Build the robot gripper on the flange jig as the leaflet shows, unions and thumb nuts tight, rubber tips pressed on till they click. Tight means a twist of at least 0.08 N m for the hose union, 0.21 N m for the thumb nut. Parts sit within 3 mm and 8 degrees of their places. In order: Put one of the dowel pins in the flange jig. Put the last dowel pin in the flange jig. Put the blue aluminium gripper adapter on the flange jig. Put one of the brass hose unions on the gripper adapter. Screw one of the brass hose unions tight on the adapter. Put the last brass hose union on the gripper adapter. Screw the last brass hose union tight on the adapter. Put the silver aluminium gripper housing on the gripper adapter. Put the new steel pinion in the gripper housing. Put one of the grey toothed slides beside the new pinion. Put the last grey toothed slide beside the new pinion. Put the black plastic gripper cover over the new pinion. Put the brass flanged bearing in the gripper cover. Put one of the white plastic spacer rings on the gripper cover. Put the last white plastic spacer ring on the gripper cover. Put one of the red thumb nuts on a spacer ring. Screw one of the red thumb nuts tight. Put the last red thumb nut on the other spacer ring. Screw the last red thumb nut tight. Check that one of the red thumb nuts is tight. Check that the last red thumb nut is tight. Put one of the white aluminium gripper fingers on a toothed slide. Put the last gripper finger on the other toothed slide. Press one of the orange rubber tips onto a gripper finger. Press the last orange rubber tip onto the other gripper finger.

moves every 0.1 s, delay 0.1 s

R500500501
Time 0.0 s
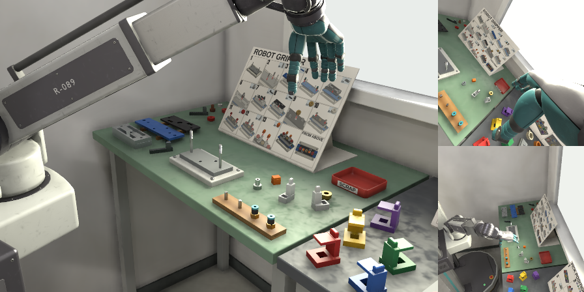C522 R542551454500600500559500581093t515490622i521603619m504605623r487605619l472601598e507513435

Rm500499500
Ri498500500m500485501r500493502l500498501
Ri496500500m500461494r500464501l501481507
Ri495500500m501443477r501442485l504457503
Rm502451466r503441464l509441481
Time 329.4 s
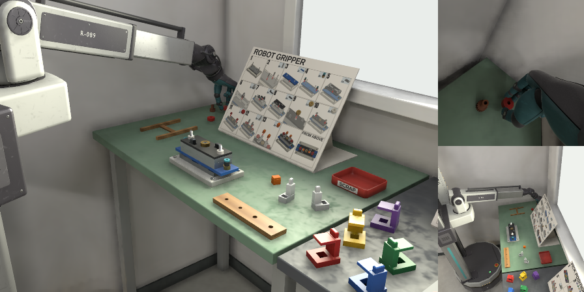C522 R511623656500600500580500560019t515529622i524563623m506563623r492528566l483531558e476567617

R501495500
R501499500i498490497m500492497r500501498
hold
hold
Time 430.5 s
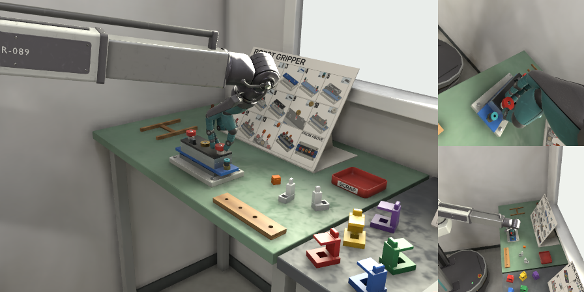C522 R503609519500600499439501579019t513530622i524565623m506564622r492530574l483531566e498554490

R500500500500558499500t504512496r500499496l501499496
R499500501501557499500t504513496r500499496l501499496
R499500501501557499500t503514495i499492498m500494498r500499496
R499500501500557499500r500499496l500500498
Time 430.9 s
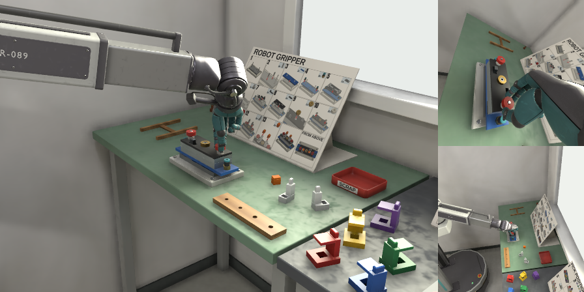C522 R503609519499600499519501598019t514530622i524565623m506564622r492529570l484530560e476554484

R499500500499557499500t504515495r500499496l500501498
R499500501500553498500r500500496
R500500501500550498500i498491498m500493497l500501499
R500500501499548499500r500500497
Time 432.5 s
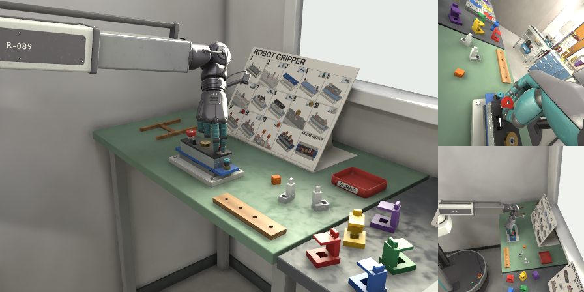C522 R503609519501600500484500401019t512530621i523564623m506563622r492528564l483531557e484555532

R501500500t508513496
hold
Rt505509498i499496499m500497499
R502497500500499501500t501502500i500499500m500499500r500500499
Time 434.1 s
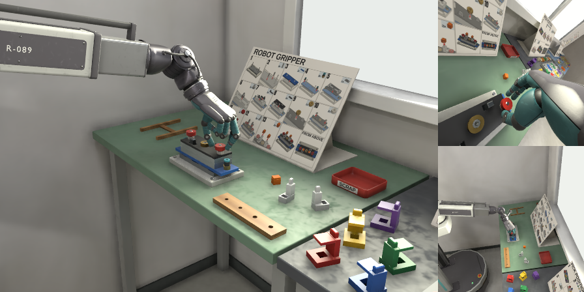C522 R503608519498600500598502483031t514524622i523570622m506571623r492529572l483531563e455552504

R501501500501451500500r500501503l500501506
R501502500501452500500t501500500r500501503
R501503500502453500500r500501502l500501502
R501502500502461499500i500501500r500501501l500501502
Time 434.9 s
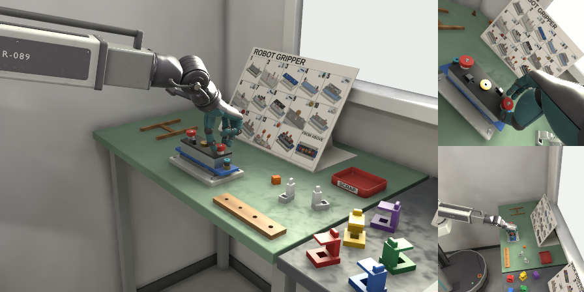C522 R503609519500600500568500573032t515524622i523571622m506571623r491531578l482532570e465553487

hold
hold
R500501501
R500501501500500501500
hold
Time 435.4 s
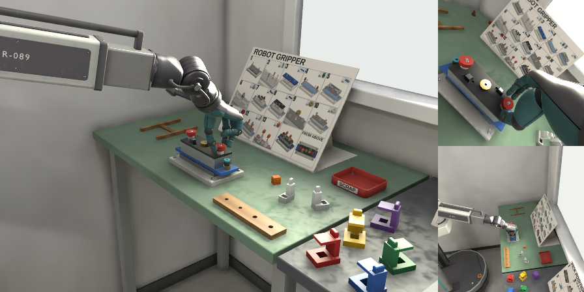C522 R503609519499600500568500573032t515524622i523571622m506571623r491531578l482532570e465553487

hold
R501501500t500503500m500497500
R501501500500501499500t500504500i500497500m500495500
Rt500504500i500493500
R500500501500502500500t500504500i500492500m500495500
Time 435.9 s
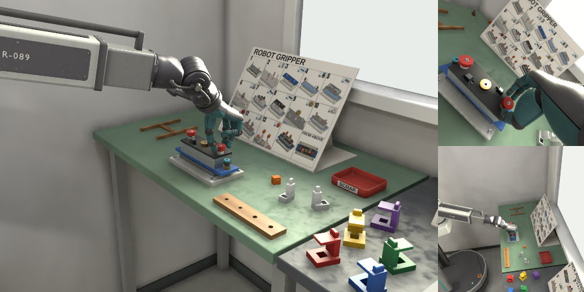C522 R503609519500600500569500573025t515527622i523568623m506567623r491531578l482532570e465553487

R500500501500508500500t500503499i500503500m500499499
R500501501500516500500t501513496i499500499m500495498r500499497l501499498
R501501501500526500500t503523491i499494498m499490496r500499496l501499496
R501500501499533500500t505531486i499487497m499486494r500499496
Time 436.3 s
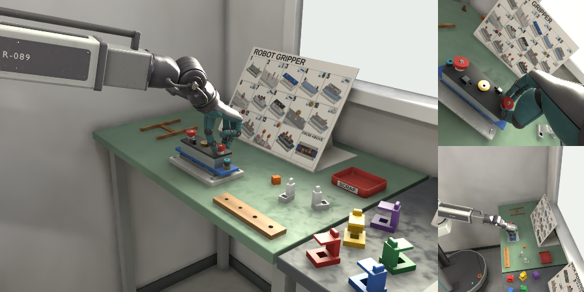C522 R503609518500600500580500560021t514529621i523567622m506564622r492531577l482532569e460554490

R501500501499536500500r500499496l501499496
R501500502500536500500t508530486i498488497m499484493r500499496l501500496
R501500502500537499500r500499496l501500496
R501499502499535499500t510528487m500485494r500499496l501500496
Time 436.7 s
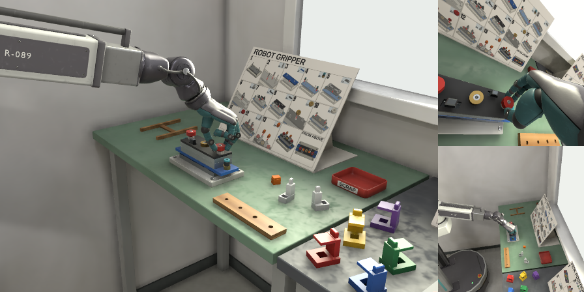C522 R503609518499600501600501505016t509532620i524564622m505561621r492530572l483531562e455554500

R502499502499522499500t511526489i498489497m501489495r500499496l501500496
Rt512524490i498490497m501490495r500499496l500500497
Rt513522492i498493498m500491496r500499496l500500497
Rt514519493i498494498m500493497r500500496
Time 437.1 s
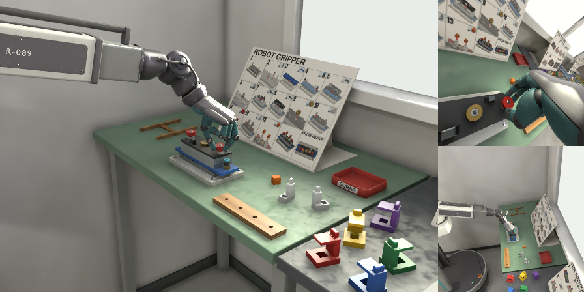C522 R503609518500600500599500486017t509531620i524564622m506562622r492528567l483531558e455554505

R502500502500502500500t514517495i498495499m499494498
R502500503500508500500t514516495r500500497
R502500504500514501500m500496498r500500497
R502500504500517500500m500497499
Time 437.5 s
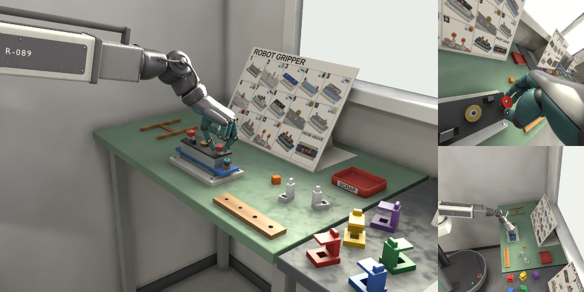C522 R503609518500600500597500476017t510530621i523565622m506560621r492528565l483531556e455554508

R502500504500517500500t514518493r500501498
R502500503500511500500t510520492i499494498m500495498
Rt508522491i499493498m500493497
Rt508523490m500492496
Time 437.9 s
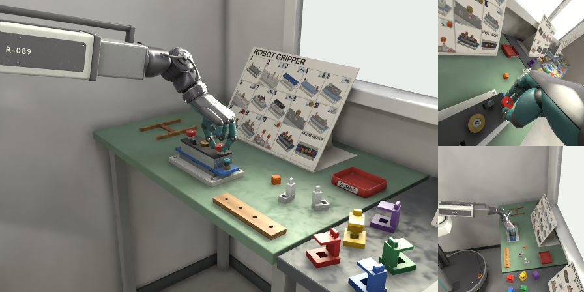C522 R503609518500600500592500461019t515530622i523565622m506562622r492529564l483531556e456554512

Rt508524490i499492498m500491496
R502500502500502500500t508525489i498491498
R502500503500509500500t508526489m500490496
R503501503500515500500
R503501503500518500500t509524490m499490496
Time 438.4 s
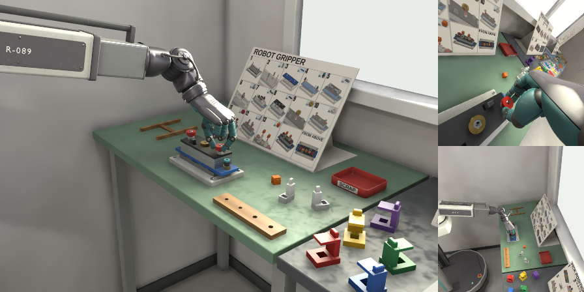C522 R503609518500600500589500454018t513530621i522565622m506562622r492529564l483531556e457554515

R502500503500518500500t510523490i499493498m499491496
R502501502500512500500t512522491i499494498
Rt512521492
R502500502m500491497
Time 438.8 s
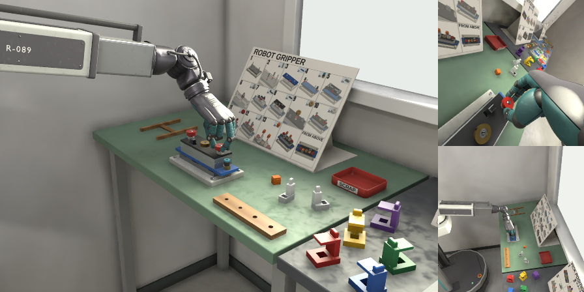C522 R503609518500600500578500437018t512530621i522564622m506563622r492529564l483531556e459554518

Rt513522491m500491496
Rt510517494i500495499m500493497
Rt503506499i500498500m500497499r500500499
Rt500499500i499500500m499500500r500500501
Ri499501500r499500500
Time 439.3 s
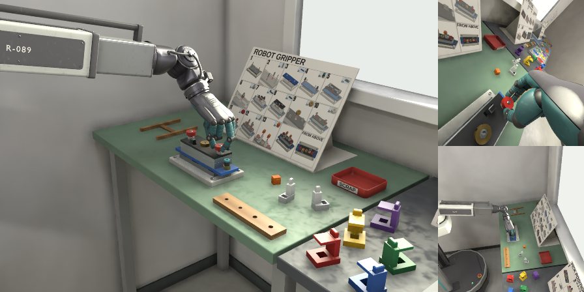C522 R503609519500600500578500437021t510528622i522565622m506564622r492529565l483531556e460554519

Rt501500500i500501500m500501500r500500499
Rt502500500i500502500r500500499
Rt502498500i500503500m500503500
Rt502496499i500503500m500504499
hold
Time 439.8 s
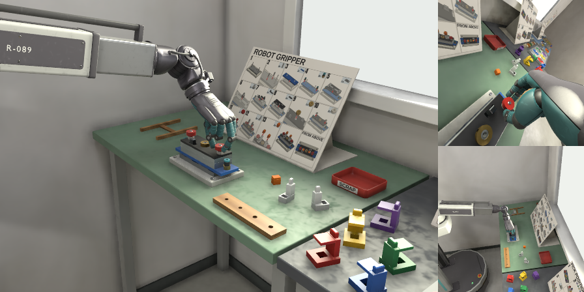C522 R503609519500600500577500437026t511526622i522568622m506567622r492529564l483531556e460554519

Rt501497500m500503500r500500502l500500502
Rt502498501i501502501r500499505l499500505
Rt502500501m501502501r499501509l499501510
Rl500500506
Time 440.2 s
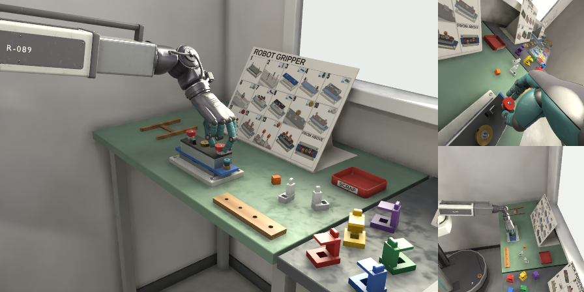C522 R503609519500600500577500437032t513523622i523570623m506570622r492528568l482531560e460554519

Rt501501500r499502506l500501505
Rt501500500r500502504
Rr500501503l500501502
Rr500501502l500501504
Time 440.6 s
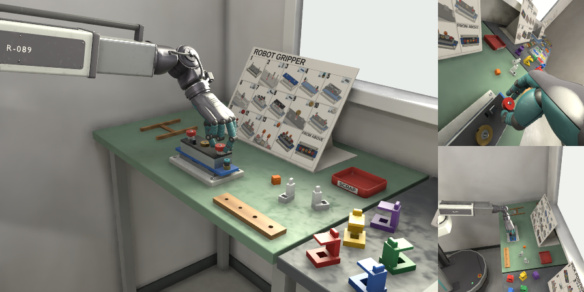C522 R503609519500600500577500437032t515524622i523571623m507571623r492531577l482532567e460554519

R501500500500497500500i501500500
R500500500500481501500t500501500l500500503
R500500499500463501500
R500499498500454500500
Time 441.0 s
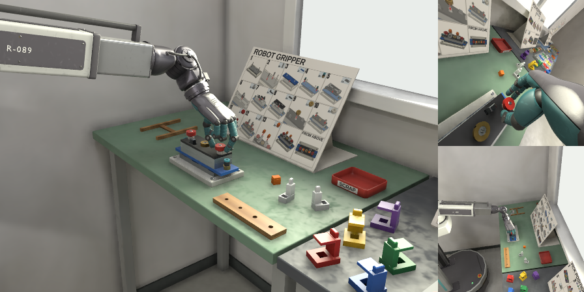C522 R503609519499600500592501460032t515524622i524571623m507571623r492531578l482532570e457554512

R500500499500452500500
R500500500501451500500
R500500500501452500500
R500500500501453499500
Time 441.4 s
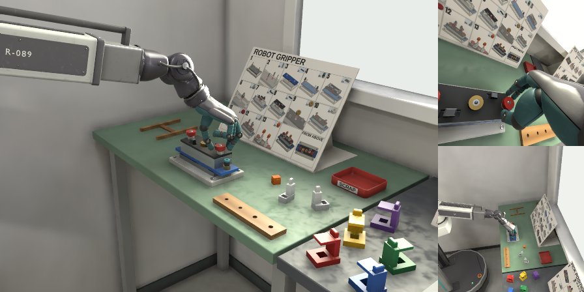C522 R503609519499600499595502530032t515524622i524571623m507571623r492531578l482532570e457553496

R501501500502456499500
R501500500502471500500
R501500501
hold
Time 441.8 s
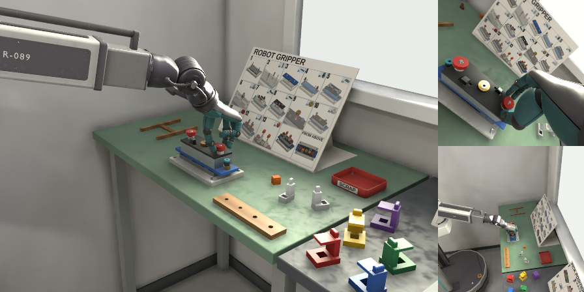C522 R503609519500600500575500567032t515524622i524571623m507571623r492531578l482532570e463553488

R500501501500500500500
hold
Rt500501500i500497500m500499500
Rt500505500i500494500m500495500
Rt500508500i500491499m500492500
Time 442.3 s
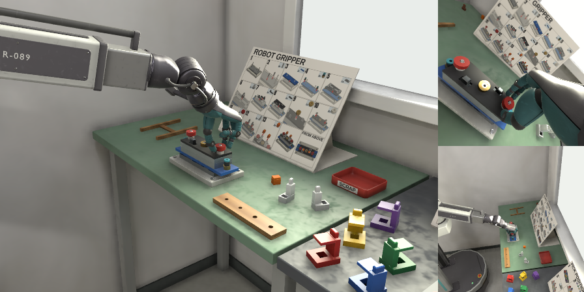C522 R503609519500600500575500567028t515526622i524568623m507569623r492531578l482532570e463554488

Rt500510500m500490500
R501500500500501500500t500499500i500495500m500495500
Rt501512496i499495499m499495498r500499498l501500499
R501501500500502500500t503525489i497489497m499489494r500499496l501499497
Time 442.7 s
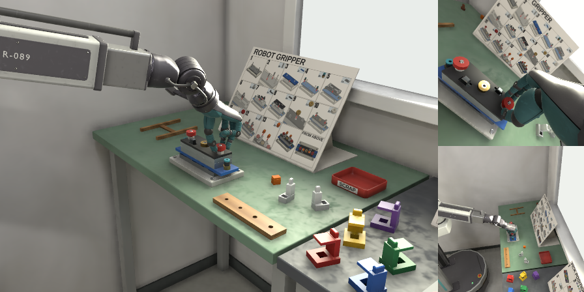C522 R503609519500600500575500566021t515528622i525563623m507565624r492531578l482532570e462553488

R500501500500508500500t504534484i497484495m499484492l502499496
R501500500500517500500m499484492r500499496l502499496
R501500500500530501500i497483495m499482492r500499496l502500496
R501500500499540501500t506532484r500499496l501499496
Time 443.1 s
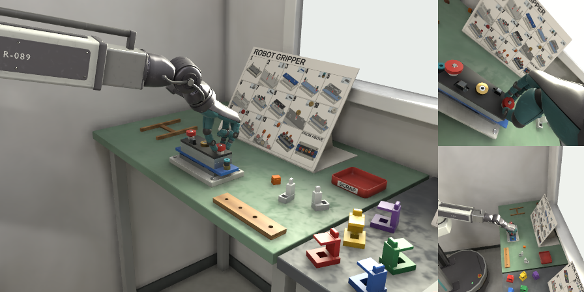C522 R503609519499600500589501545017t512531621i525562623m506565623r492530573l483531564e458553492

R501500500499545500500t508528487i496485496m499484493r500499496l501499496
R502500500499547499500t510524490i497488497m499486494r500499496l501499496
R502500499499548499500t513527488i496487496m499484493r500499496
R501500498499548500500t514529487i496487496m500483492r500499496
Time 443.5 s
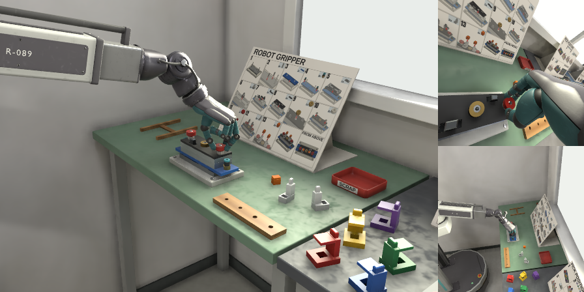C522 R503609519500600500596500471016t507532621i525562623m506564622r492528569l484530559e455554507

R501500498499548500500r500499496l500501499
R501500500499545500500t516528487i497485495m499485493r500500496
R501500502499528500500t518529487i496483495m498489495l500501499
R502500504500511501500t519529486m499493497
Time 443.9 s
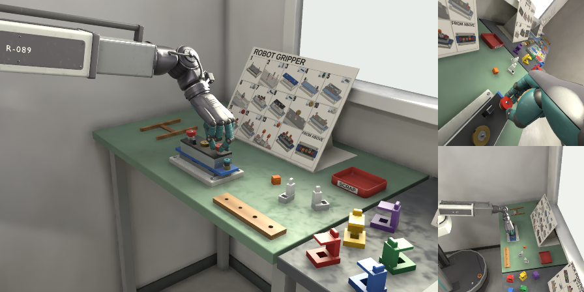C522 R503609517500600500570499428011t506534620i523562623m506558620r492528566l483531557e461554520

R502500504500502501500
Rt520527486i498482494r500500497
Rt515521492i499486496m499495498r500500498
R503499505t506507498i499495499m500498499r500500499
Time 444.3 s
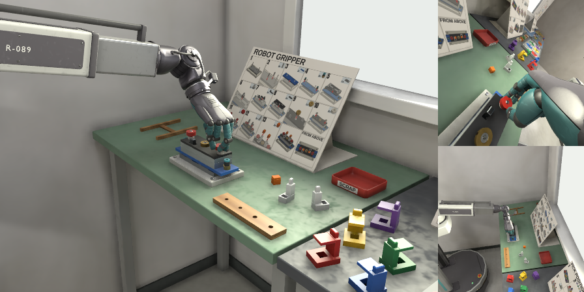C522 R503609517500600499569499428011t506534620i524563623m506558620r492528565l483531557e461554521

Rt500499500i499500500m500501500r500500501
Ri499501500
R502498504t502499500
R501498503i499501500m500500499
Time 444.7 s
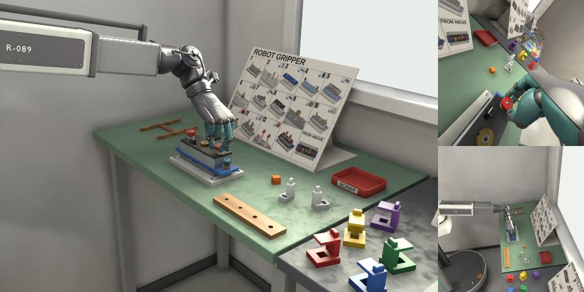C522 R503609518500600499569499428016t503531620i523564623m506561621r492528566l483531557e462554521

R501498502t503498500i499503500m500502499
R501498502t506494500i500508500m500507500r500500503l500500502
Rt510491501i501509500m500512501r499501505l499500505
Rt510493501i501504500m500510502r499501505l499501510
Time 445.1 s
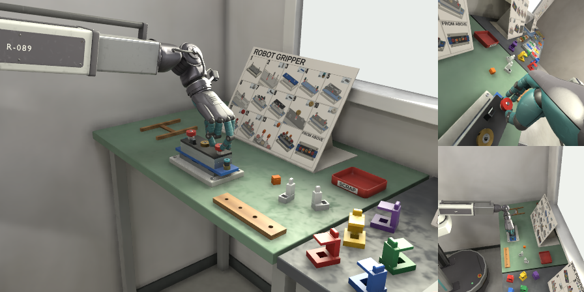C522 R503608518500600500569500428030t510525621i523571623m506569621r492528569l483531559e462553521

Rt505497501m500504501r499502508l499501510
R500501501500496500500t502502501i501498500m500500501r500502507l500502508
R500502501501479500500i500498499m500501500
R500503501501462500500t500502500i500499499m500498500
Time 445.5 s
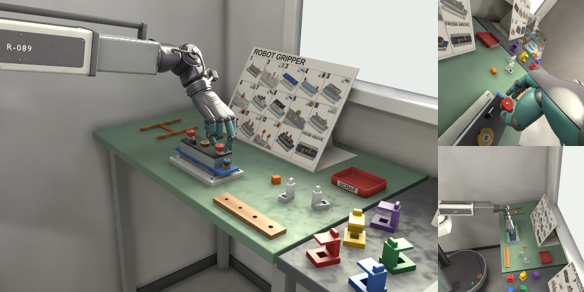C522 R503609519500600500583501444033t515524622i524571623m506574623r492531578l482532570e460553519

R500502500500453500500
R500501500500451500500l500500501
R500500500501451500500
R500500500501451500500
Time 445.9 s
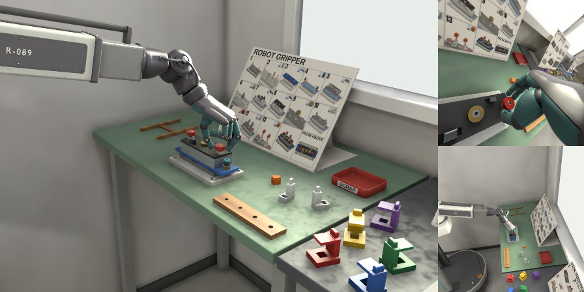C522 R503609519499600499600501503032t515524622i524571622m506571622r492531578l482532570e455553502

R501500500501452499500
R501500500502455499500
R502499500502471499500
hold
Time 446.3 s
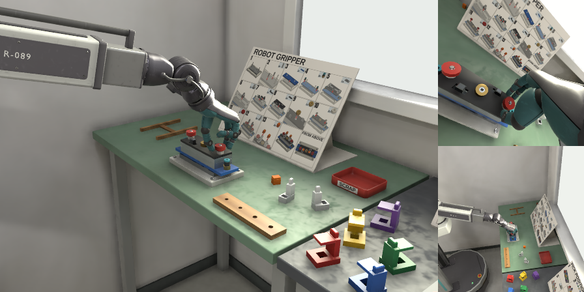C522 R503609519500600500581500559032t515524622i524571622m506571622r492531578l482532570e461553490

hold
hold
Rt500502500m500498500
R500501500t500504500i500498500m500496500
Rt500504500
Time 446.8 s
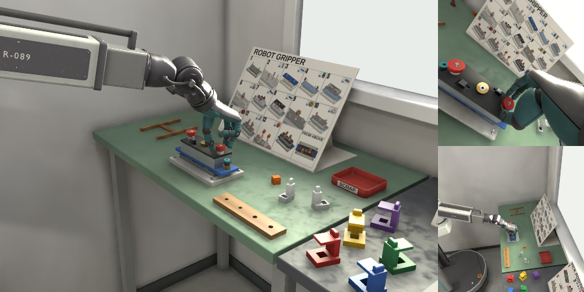C522 R503609519500600500580500560029t515526622i524570622m506569622r492531578l482532570e461554489

R500501500t500504500m500496500
Rt500499500i500499500m500496500
R501501501500502500500i500499501m500496501
R501500501500508500500i500498501m500499501
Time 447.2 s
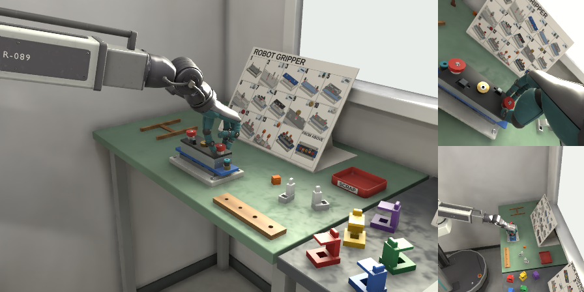C522 R503609519500600501580500560025t515527622i524569623m506565623r492531578l482532570e461554489

R501500501500517501500i500496500m500501500
R500500501500528501500i500493499
R500500501499537500500i500493499
R500500500499541500500t500501500i500499500m500498500
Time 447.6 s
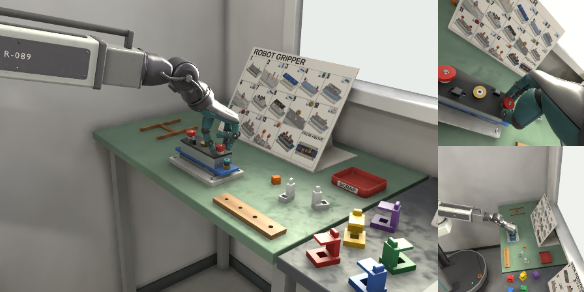C522 R503609519499600501595501532024t515526622i524564623m506566623r492531578l482532570e456553497

R501500500499542499500t501514496i499494498m500492497r500500498l501500499
R501500499499542499500t503526490i497487496m500485494r500499496l501499496
R501500500499542500500t504532485i497482494m499483492
R501500500499542500500r500499496l502499496
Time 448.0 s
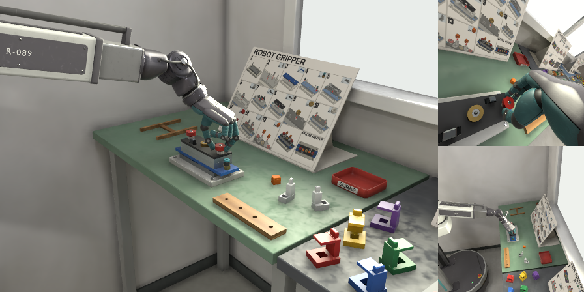C522 R503609519500600501596500471019t513529621i524563622m507564622r492531576l482532567e456554511

R500500500499539500500t508529487i497486496m499485493r500499496l502500496
R500499499499525500500t510531486i497486496m500482492r500499496l501500496
R500499499499510501500t512530486r500499496l501499496
Rr500499496l500499496
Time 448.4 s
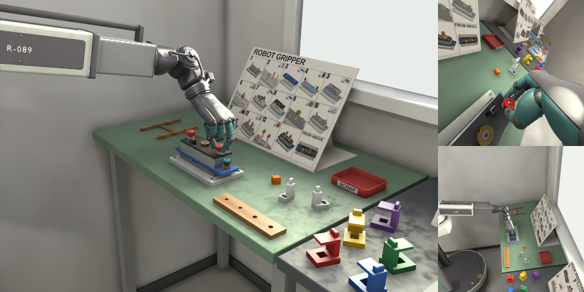C522 R503609519501600500574500432017t509530621i525561622m507564622r492529572l484531562e461554520

Ri496485495r500499496
Rt510524491i497489497m498486494
Rt504508498i499496499m499495498r500500501l500500501
R500499500t500499500i500501500m501500500r500501502l500500502
R500498500m501501500
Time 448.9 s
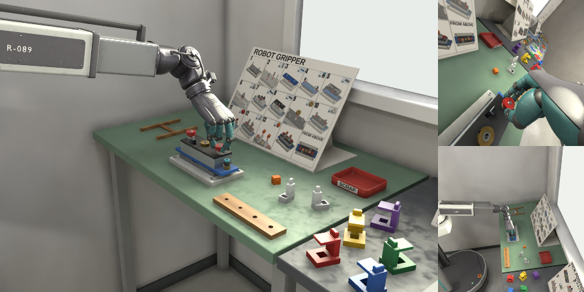C522 R503609519500600500573500432020t509529621i526563623m507565623r492529570l483530560e461554520

R500498500i499501500m501501500
R500498500t500500499m500501500
R500498501500499500500t500498500i500502500m500503500
Rt502494500i500507500m500506500r500500503l500500502
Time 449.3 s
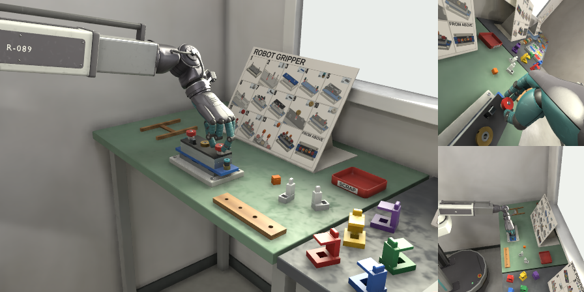C522 R503608519500600500573500432023t509527621i526565623m507567623r492529570l483530560e461553520

Rt504494501i499509500l500500504
Rt504497501i498506500m499503500r499502506l499502507
Rt503500501i499502500l499502507
R500499500t502499500i499501500m499502500r499501503
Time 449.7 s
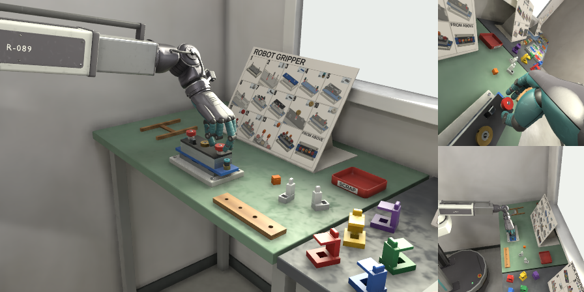C522 R503608519500600500574500432035t514523622i524573623m506572623r491531577l482532568e461553520

R500490500500498500500m500502500
R499482501500494500500t501499500r500500501l500501502
R496481505500487500500
R493483511500480500500
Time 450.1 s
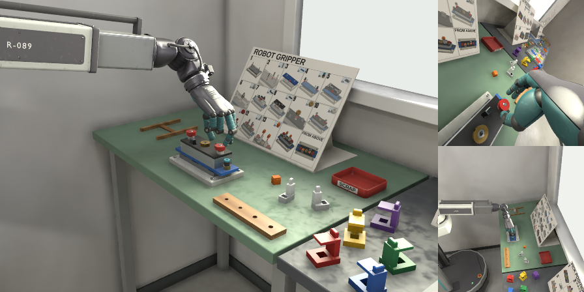C522 R502602520500600500580500440037t515522622i524573623m506574623r491531578l482532570e458548518

R490487514500476500500
R489491515500474500500
R489494515501472500500
R490497514501472500500
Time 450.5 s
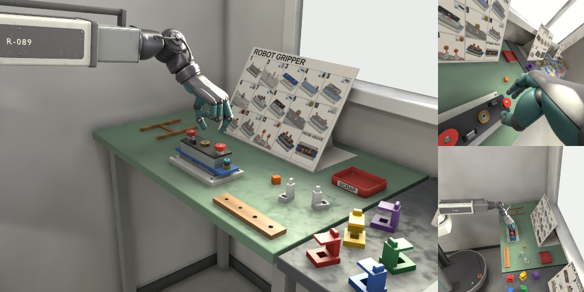C522 R497598526500600500598500479037t515522622i524573623m506574623r491531578l482532570e450544514

R490499514501472500500
R490499514500472500500
R491499514501473500500
R491500514501472500500
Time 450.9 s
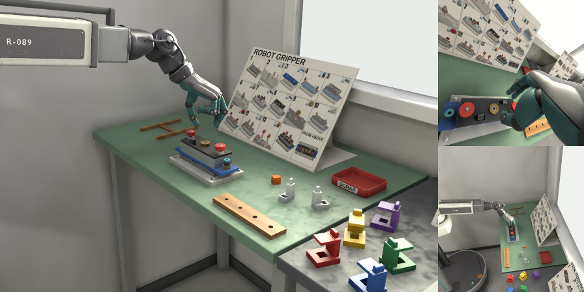C522 R493597533500600500598500520037t515522622i524574623m506574623r491531578l482532570e447544509

R491501514501472500500
R490501514501473501500
R490502514501473501500
R490503515501473500500
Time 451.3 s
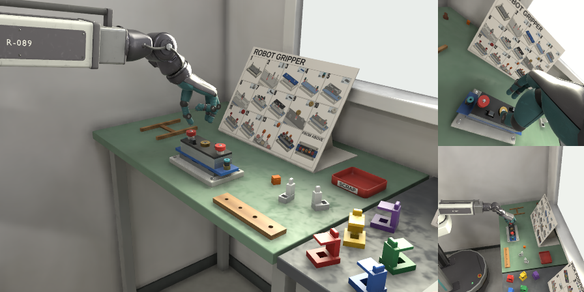C522 R489598538500600500584500554037t515522622i524574623m506574623r491531578l482532570e447544506

R490505515500475500500
R491507514500477501500
R492509512501480501500
R494512509501483501500
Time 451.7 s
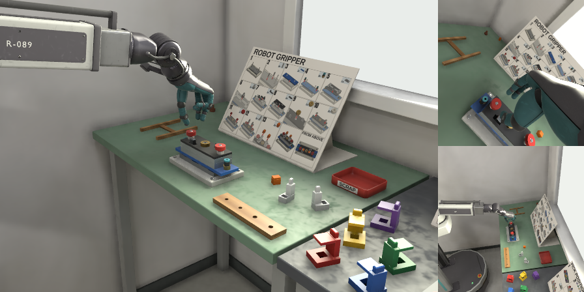C522 R484600544501600500562500579037t515522622i524574623m506574623r491531578l482532570e450546506

R496515505500488501500
R498516502500493501500
R500511501
hold
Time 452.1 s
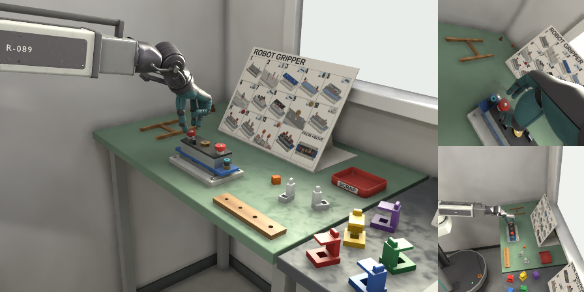C522 R483606545500600500551500586037t515522622i524574623m506574623r491531578l482532570e452551506

hold
R500500500
R500501500t500502500i500498500m500498500
R500504501i500499500m500499500r500500499
R501507501m500499500r500500498l501500500
R501508500m500499500r500500499l500500501
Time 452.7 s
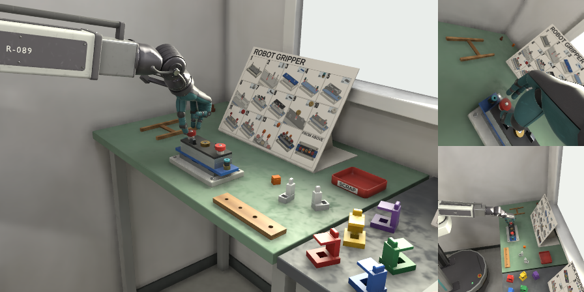C522 R483607545500600500551500586034t515523622i524572623m506572623r491531578l482532570e452552506

R501507500t500501500i500499500r500500499l501500500
Rr500501500l500500501
Rm500499500r500500499
Rr500499500
